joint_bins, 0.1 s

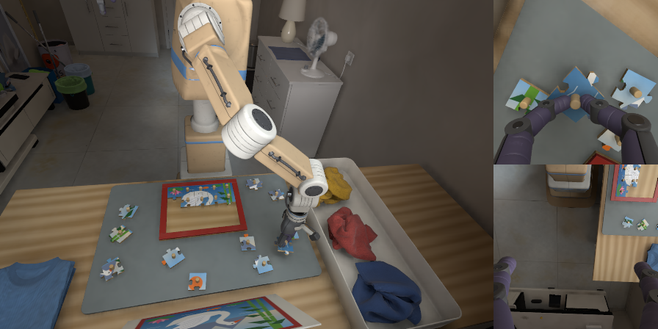R joints 164 -19 -132 72 7 83 147, 278 54 616, 0 0 -100, 0 100 0, 126, tips 0 -74 146, 0 74 147. L joints -31 68 -117 65 56 -6 -45, -221 584 77, -1 1 -100, 82 57 0, 7, tips 0 12 146, 0 -12 146. Torso joints 669. Base. Camera 59 970 805, -21 -71 -68, -98 19 10

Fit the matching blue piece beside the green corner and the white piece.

128 128 128 128 128 128 128 255 128 128 128 128 128 128 136 136 130 146 120 125 129 0 128 128 128 128 128 128 128 128 128 128
